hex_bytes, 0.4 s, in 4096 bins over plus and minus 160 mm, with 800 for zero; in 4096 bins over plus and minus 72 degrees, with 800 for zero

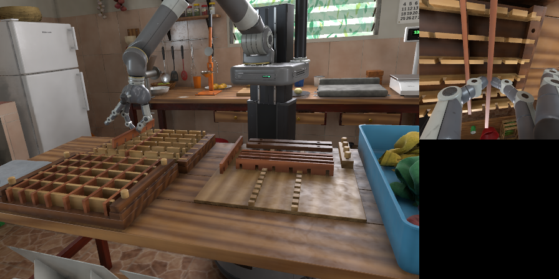R -319 304 1184, -16 99 5, -94 -17 31, 3, tips 0 -14 174, 30 114 166, 0 12 177, -30 125 156. Base. Camera 418, -2 30 95, 100 6 0

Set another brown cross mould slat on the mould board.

8087DD8808287F880DFFF800800800800800800800800800800800800800800800
